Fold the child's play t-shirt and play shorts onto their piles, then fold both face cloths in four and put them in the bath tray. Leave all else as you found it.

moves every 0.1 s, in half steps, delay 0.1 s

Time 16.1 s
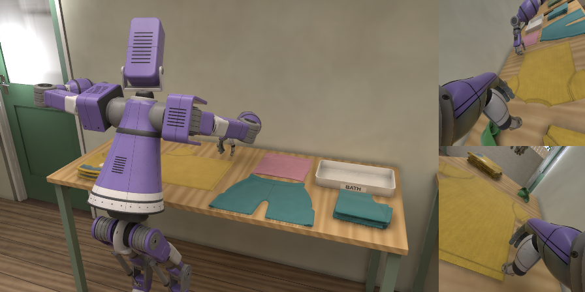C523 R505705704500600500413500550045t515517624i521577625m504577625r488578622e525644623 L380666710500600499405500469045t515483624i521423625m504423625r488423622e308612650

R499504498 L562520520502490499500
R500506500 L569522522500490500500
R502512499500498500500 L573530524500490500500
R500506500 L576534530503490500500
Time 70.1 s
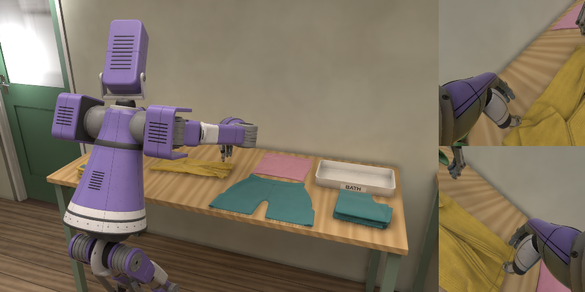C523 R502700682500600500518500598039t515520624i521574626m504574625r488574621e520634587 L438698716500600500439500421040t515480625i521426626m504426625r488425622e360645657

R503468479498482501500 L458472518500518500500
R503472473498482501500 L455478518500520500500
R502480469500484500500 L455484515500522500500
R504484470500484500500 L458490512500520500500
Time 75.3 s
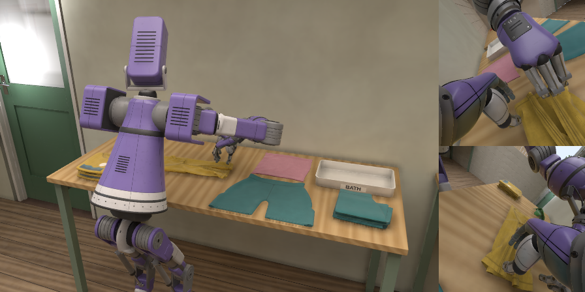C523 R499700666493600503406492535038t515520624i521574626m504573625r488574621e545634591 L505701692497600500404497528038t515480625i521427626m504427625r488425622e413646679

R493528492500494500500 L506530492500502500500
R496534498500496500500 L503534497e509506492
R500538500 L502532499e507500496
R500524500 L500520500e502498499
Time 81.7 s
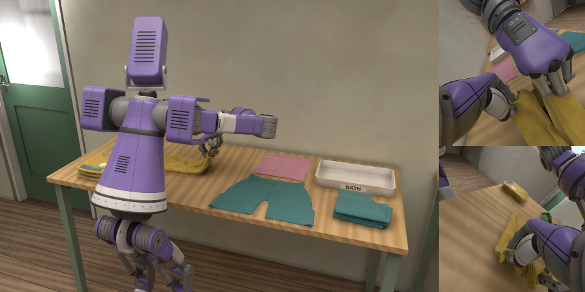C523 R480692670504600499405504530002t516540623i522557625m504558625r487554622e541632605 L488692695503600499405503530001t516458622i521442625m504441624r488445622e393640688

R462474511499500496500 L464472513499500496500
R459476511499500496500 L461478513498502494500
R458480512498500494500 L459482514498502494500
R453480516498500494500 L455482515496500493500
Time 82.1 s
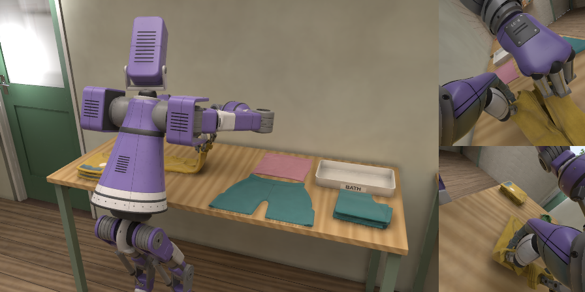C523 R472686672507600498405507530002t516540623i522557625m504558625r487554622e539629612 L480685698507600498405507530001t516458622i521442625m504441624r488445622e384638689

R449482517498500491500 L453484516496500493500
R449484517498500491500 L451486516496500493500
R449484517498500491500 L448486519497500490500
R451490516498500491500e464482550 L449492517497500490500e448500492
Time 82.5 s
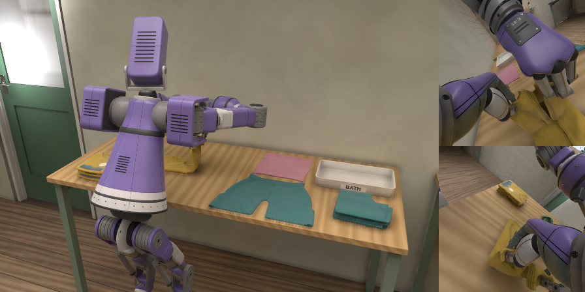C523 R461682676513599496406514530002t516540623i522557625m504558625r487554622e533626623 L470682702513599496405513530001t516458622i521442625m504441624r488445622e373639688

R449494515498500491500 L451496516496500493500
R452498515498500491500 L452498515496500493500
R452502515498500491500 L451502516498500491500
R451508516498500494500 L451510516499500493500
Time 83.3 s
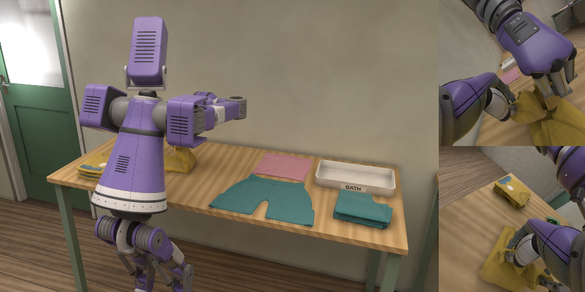C523 R440683683525596492408526529002t516540623i522557625m504558625r487554622e513624642 L449683708526596492408527529001t516458622i521442625m504441624r488445622e353642682

R458526512498500494500 L461530513499500496500
R464526513500500494500i499492497 L465530512499500496500e482506489
R467526510499500496500 L466528513499500496500
R469528510499500496500 L468528512497500497500
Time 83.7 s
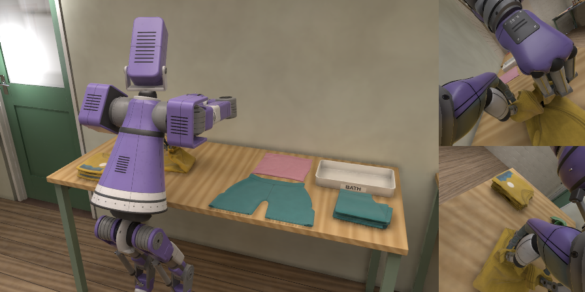C523 R432689685530595491410531529002t516540623i522557625m504558625r487554622e503625648 L440689711530595491409531528001t516457622i521442625m504441624r488445622e348645679

R471526509 L472526511497500497500
R472526508500500497500 L474526509499500496500
R474528507 L475526508
R477530507500500497500 L478528508
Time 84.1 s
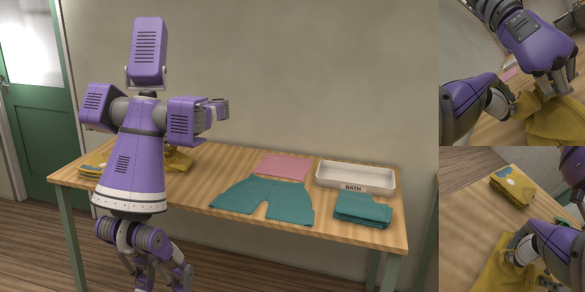C523 R425694687533594490410534529002t516540623i521557625m504558624r487554622e495629651 L434695713533594490410534528001t516457622i521442625m504441624r488445622e347647677

R480530507e471522504 L481528506499500498500
R481528509499500498500e472534498 L483528504
R482526507e473540497 L483526504500500497500
R485526505500500497500e478534496 L483526504
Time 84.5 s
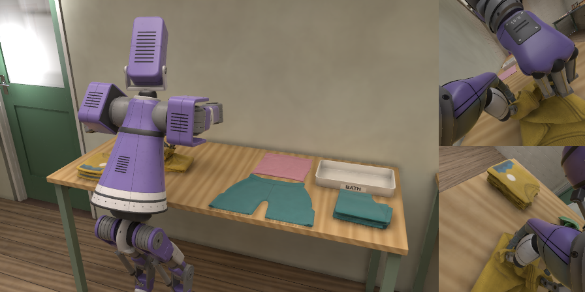C523 R420701689534593489411536528002t516540623i521557625m504558624r487554622e488634651 L429701715534593489411536528001t516457622i521442625m504441624r488445622e346649676

R487524503e478528496 L485524505
R488522505e480524496 L488520505
R490520503e483522496 L490520503499500498500
R493514501 L494512502
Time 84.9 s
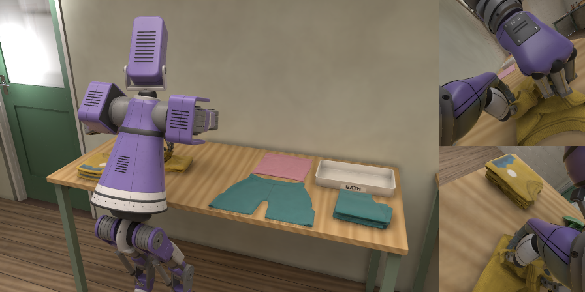C523 R417706690535593489411537528002t516540623i521557625m504558624r487554622e483641650 L426706716535593489411537528001t516457622i521442625m504441624r488445622e347651675

hold
hold
hold
hold
hold
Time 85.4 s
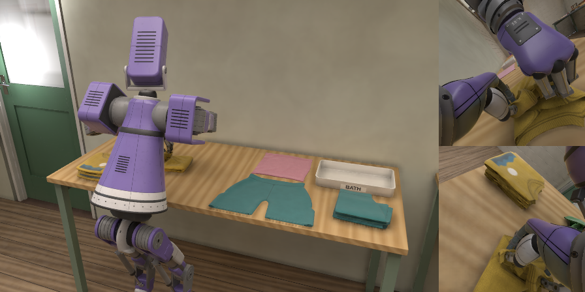C523 R417708690535593489411537528002t516540623i521557625m504558624r487554622e482642650 L425708716536593489411537528001t516457622i521442625m504441624r488445622e347652674

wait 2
R500504500503500513500t501510496i499493498 L500504500505500515500t500493497
R500506500508500528500t500503499i499498499m500499500r500503500 L500508500509500529500t499500500i499503499m501500500r500496500
R500508500510500531500t499491501i500507500m500507500r500511500 L498508501512500532500t499512502i500494500m500494501r500491499
R496510501509500529500t499493502i500504501m500503501r500508500 L494506502509500529500i500496500m500496501r500492500
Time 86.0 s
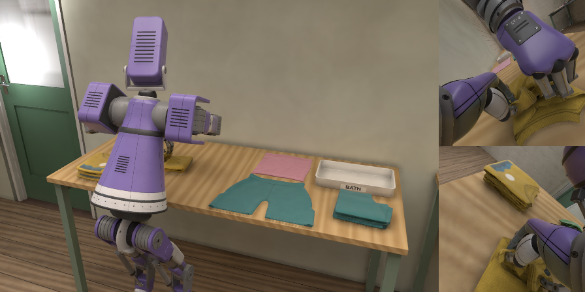C523 R416709690523597493407524529003t515539623i521557625m504558625r487555622e487645648 L425709716522597493407523529003t516459622i521442625m504441624r488443622e347650676

R488506505509500526500t500487502i500510501m500509501r500509499 L490504503508500525500t499516502i500489501m500491501r500490500
R485502505507500523500t500486501i500512501m500511501r500510500 L485502505508500522500t499515501i500488501m500489500r500489500
R478500508506500519500t500487500i500512500m500512500r500511500 L475500508504500517500i500489500m500490500r500489500e494478508
R468500512505500512500r500509500 L465500512503500513500t500506500i500494500
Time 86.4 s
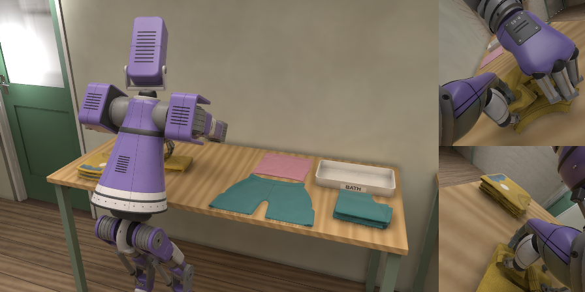C523 R413710692504600499405504530030t515525625i521570626m504570626r487568622e493651643 L421710717504600499405504530033t515477624i521429626m504429625r488430622e347646678

R462498514502500506500 L461498513
R461494513 L461496510
R467486510 L467488507
R475478508 L475478508
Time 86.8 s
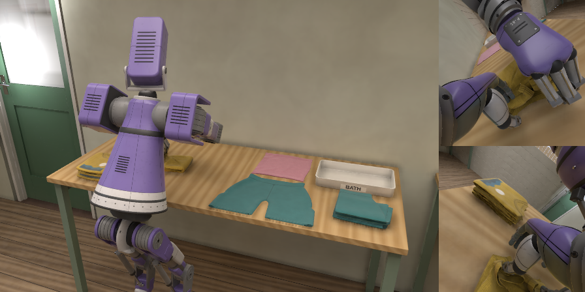C523 R404709694500600500405500530040t515519625i521575626m504575625r487575622e487653644 L413709720500600500405500530040t515481624i521425625m504426625r488425622e344643678

R485472505 L487472506
R496472501e504482507 L496472501
R500474500e508482506 L500470500
R500474497 L500472500
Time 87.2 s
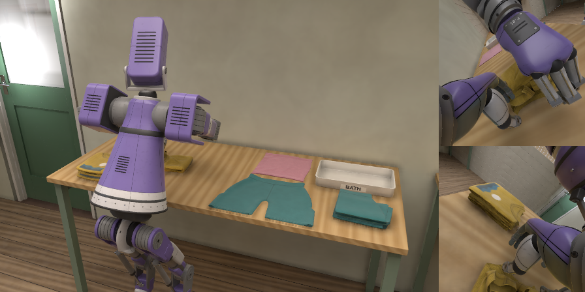C523 R402703695500600501405500530041t515519625i521575626m504575625r487575622e485650646 L410703721500600500405500530040t515481624i521425625m504426625r488425622e341641677

R500484497 L500484500
hold
hold
hold
R511500498t500497500i500503500m500503500r500503500 L513500497t500504500i500497500m500496500r500496500
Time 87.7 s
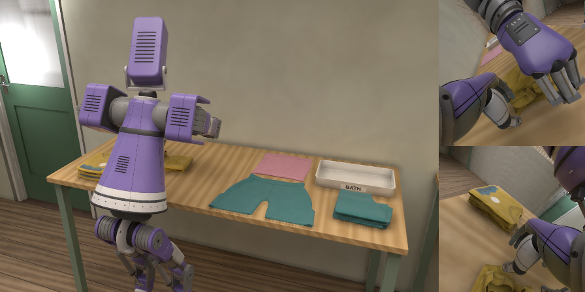C523 R402700695500600500405500530041t515519625i521575626m504575625r487575622e486648647 L410700721500600500405500530040t515481624i521425625m504426625r488425622e341639677

R526500496499500498500t500498500i500502500m500501500r500502500 L528500492499500496500t500503500i500498500m500497500r500497500
R537502494t500493500i500507500m500506500r500507500 L538500489498500494500t500508500i500493500m500493500r500493500
R542502493499500496500t500498500i500501500m500501500r500501500 L541502489498500494500t500502500i500498500m500498500r500498500
R542504493498500494500t501494500i500506500m500506500r500506500 L539504490498500494500t500506500i500494500m500494500r500494500
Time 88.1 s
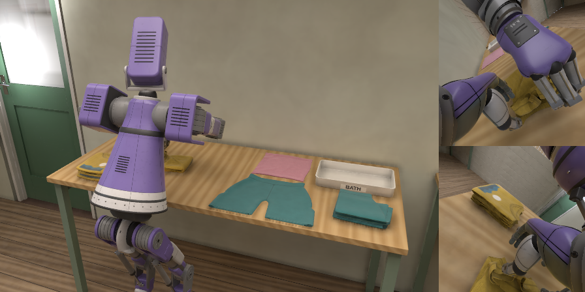C523 R408701694501600500405501530049t514515625i521579626m504579626r487580622e490648646 L417700719503600499405503530050t515486624i521421625m504421625r488420622e343640678

R537504494498500494500t501499500i500501500m500502500r500501500 L536506490499500493500t500501500i500498500m500498500r500498500
R527506498499500496500t500493500i500507500m500507500r500507500 L528508492499500493500t500507500i500493500m500493500r500493500
R517508498499500496500t500493500i500507500m500507500r500507500 L519508494496500493500t501507500i500494500m500494500r500494500
R507516499498500494500 L509514498496500493500
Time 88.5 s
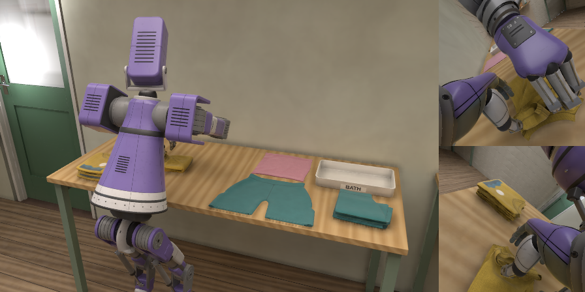C523 R415702693505600499405505530059t515510625i521584626m504584626r487584622e495648644 L424702717508600497405509530060t514490624i521416626m504415625r487415622e346643679

R501522502498500494500 L501522502499500493500
R498530501498500494500 L500530503500500494500t500501500i500499500e506510498
R498534501498500494500 L498534501499500496500e507510499
R499532498499500496500 L500534500
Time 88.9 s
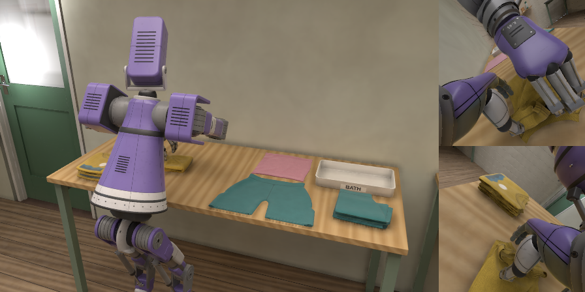C523 R416707693510599497405510530068t515506625i521588626m504588626r487589622e493649644 L425707717513599496405513530068t515495624i521412626m504412625r487411622e347646678

R499526498500500497500t500502500i500499500m500497500r500497500 L497530500499500498500t500497500i500502500m500503500r500503500
R497516500500500497500i500501500m500499500r500495500 L496516501500500497500t500496500i500501500m500501500r500506500
R494508502t500507500i500498500m500498500 L494508502500500497500t500491500i500504500m500502500
R493504504t500503500i500497500m500496500r500497500 L491504502499500498500t500496500i500504500m500504500r500503500
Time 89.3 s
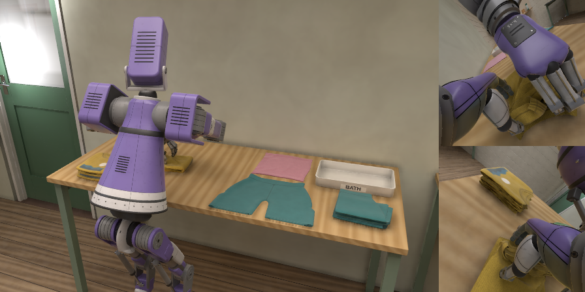C523 R415712693512599497405512530065t515507625i521588626m504587626r487585622e491651644 L424712717515599495406516530064t515492624i521413626m504413625r487415622e349648677

R490504503499500498500t500504500i500494500m500495500r500495500 L491504502499500498500t500496500i500504500m500505500r500505500
R490504503t500503500i500491500m500495500r500495500 L493504504t500496500i500505500m500505500r500505500
R491504502i500497500m500495500r500495500 L493504504i500505500m500505500
R497508500t500504500i500496500m500495500 L496506501t500497500i500505500m500505500
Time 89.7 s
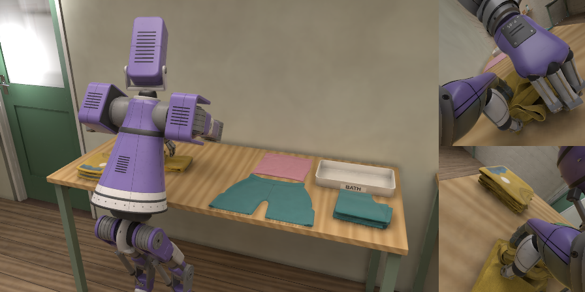C523 R414713694513599496406513530054t515511625i521581626m504581626r487580622e488651645 L422713718516599495406517529053t515486624i521419626m504418625r488421622e348649677

R500510500i500497500 L499510498t500495500m500502500r500504500
R500510500t500504500 L500512497t500488498i500507499m500503499r500504500
R500510500t500505499i500497499m500498499r500494500 L500510500t501482497i500510499m500505499r500505500
Rt500502500i500500499m500500499r501500500 Lt500488498i500508499m500505499r500504500
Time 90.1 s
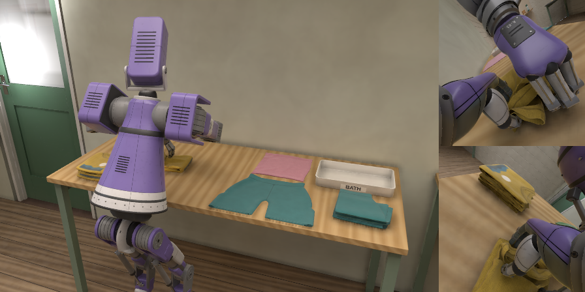C523 R413715694513599496406513530048t515514625i521577626m504577626r487578622e487652645 L422715717516599495406517529039t515478624i521425625m504423625r488425622e348650677

Rt500503500i500497500m500498500r500497500 L500502500t500496500i500504500m500504500r500505500
R500502500t500507499i500495500m500497500r500496500 Lt500502501m500503500r500505500
Rt500508499 L498502501t500503501r500505500
Rr500495500 Lm500502500r500504500
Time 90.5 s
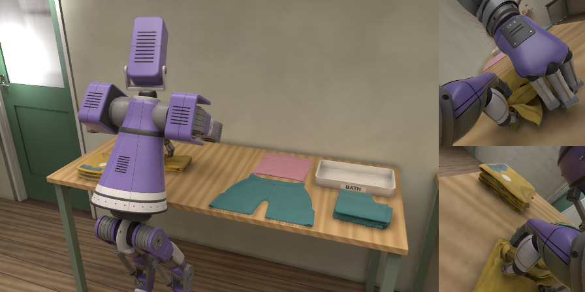C523 R414715694513599496406513530041t515518624i521573625m504574625r488573622e487652645 L422715717516599495406517529028t516471623i521430625m504428625r488431622e349650677

Rt500503500i500498500m500498500r500496500 Lt500502501
Lt500502501
Rm500498500r500497500 Lr500501500
Lm500501500
Rt500501500 Lr500501500
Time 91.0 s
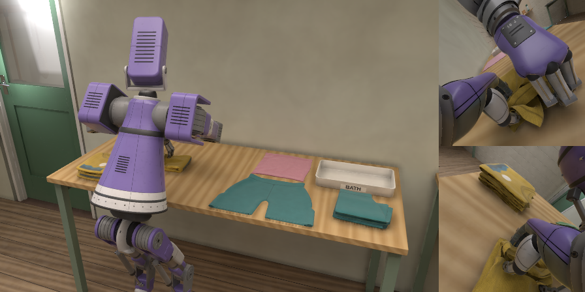C523 R413715694513599496406513530036t515520624i521571625m504572625r488567622e487652645 L422715718516599495406517529029t516474624i521430625m504429625r488435622e349650677

Rr500499500
Lm500501501
Lt500501500
R500502500500500497500t500501500 L500502500499500498500
R500504500e495492507 L500506500499500496500r500501500
R498504501499500498500
R500504500499500498500
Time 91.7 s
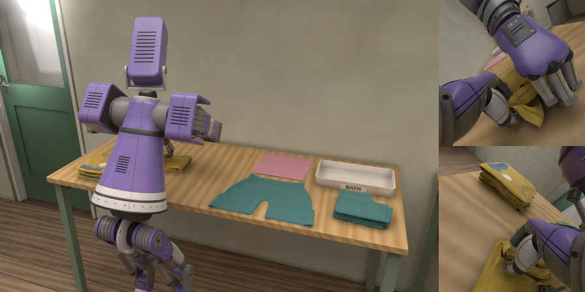C523 R413715694514599496406515530036t515520624i521571625m504571625r488566622e487651645 L422716718517598494406518529029t516474624i521430625m504430626r488435622e349650676

Rr500499500
hold
hold
L502506499499500498500
R504504499499500498500i500501500m500501500r500506500 Lr500499500
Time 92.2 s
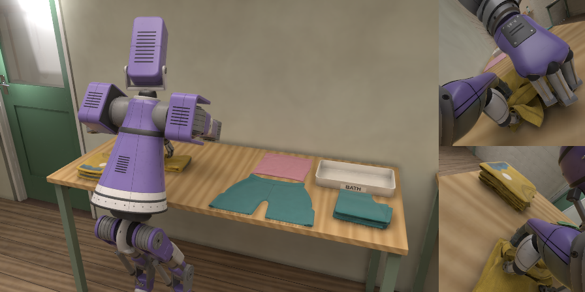C523 R413715694515599496406515530036t515520624i521570625m504571625r488566622e486651645 L422716718518598495406519529029t516474624i521430625m504430626r488436622e349651676

Rt501503500m500501501r500507500 L504506499t499503500i500499500m500499499r500495500
R504504499500500497500t501504500i500498500m500498501r500503500 L504506499499500498500t500501501i500501501m500501500
R506504498499500496500t501504500i500499500m500500501r500497500 L506506498i500499500r500498500
Rt501513498i500494499m500497499r500495500 L506508498500500497500t500493499i500503500m500503500r500503500
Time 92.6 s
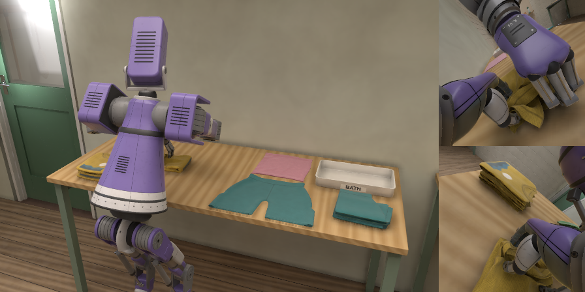C523 R414715693516599496406516530035t515521624i521571625m504571625r488571622e486650646 L422715718519598494406519529030t515475624i521430625m504430625r488432622e349651676

R504506499t502520495i500489497m500495498r500496500 Lt501485496i500508498m500505498r500505500
R507506499499500498500t502521494i500488497m500494498r500497500 L505508496497502497500t502479494i499512497m500507498
R507504499497500497500t502516495i500491498m500495499r500497500 L506506498
Ri500494499m500496500r500497500 L504504499499500498500i499508498m500505499r500502500
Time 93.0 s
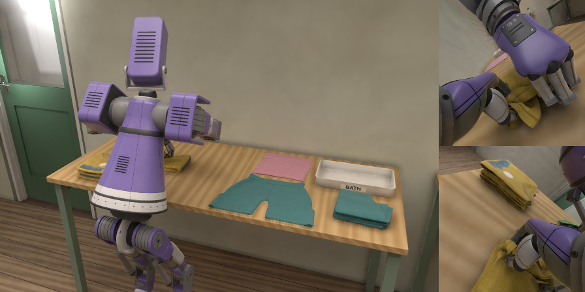C523 R415716693517598495406518530014t516535622i521562623m504567624r488566622e486650646 L423716717520598494407521529013t516464622i521435624m504435624r488436622e350652676

R502504499500500497500t501509497i500494499m500496500r500497500 L504504499t501492497i500507498m500504499r500503500
R503504497500500497500t501510497i500493498r500497500 L504504499500500497500i500508498m500504499
Rm500496499r500497500 L504504499t501491497r500502500
R504504499497500497500t501511497i500492498m500496499r500497500 L504504499i500508498m500504499
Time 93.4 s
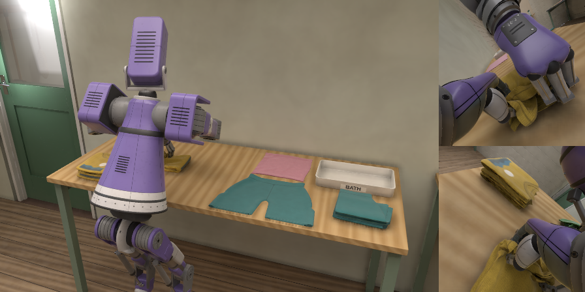C523 R415716693519598495407520530009t516538621i521560624m504564624r488562622e486650646 L424716717522597493407523529006t516459621i521438624m504438624r488439622e350652676

Rm500496499 L504504499499500498500t501490497i500508498r500502500
R502504499t501511496 Lm500504499
Rt501512496i499491498m500496500r500498500 Lt501489496i499509498m500504499
Lm500505499r500501500
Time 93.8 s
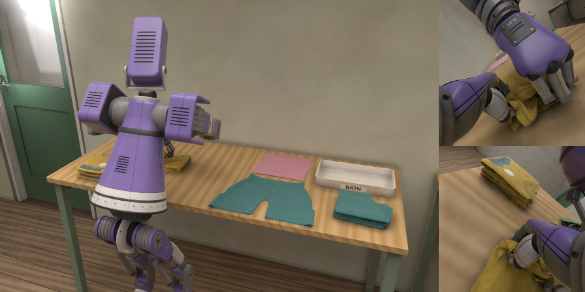C523 R416715693521598494407522530007t516539622i521560624m504562624r488560622e486649646 L424716717523597493407524529006t516459621i521438624m504439624r488441622e350652676

Rm500496499r500498500 Lr500501500
Rt501513496i500490497m501495499r500497500 Lt501488496i500510497m501505499r500502500
Rt501514495
Ri499489497 Lt501487495m501506498
Rt501515494i499489496m500495498r500498499 Li499510497m500506498r500501500
hold
Ri500489496
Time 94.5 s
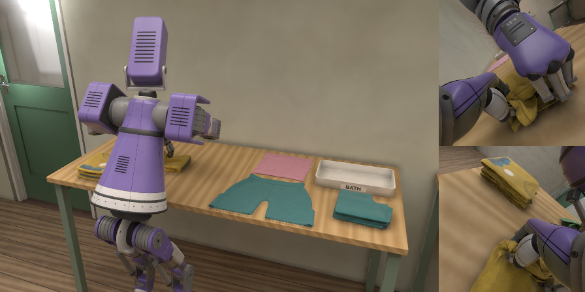C523 R415715693521598494407521530006t516539622i521559625m504560624r487557622e486649646 L425716717523597493407524529005t516459622i521439625m504440625r488443622e350652676

Li500511497
Rr500499500 Lt501486495
R503504497 L502504499r500501500
R505498496 L504498499501500502500m500506498
R506492498501498502500 L506492498501500504500t501485494i499511496m500507498
R507486499501500504500 L506486498501500504500i499512496r500501500
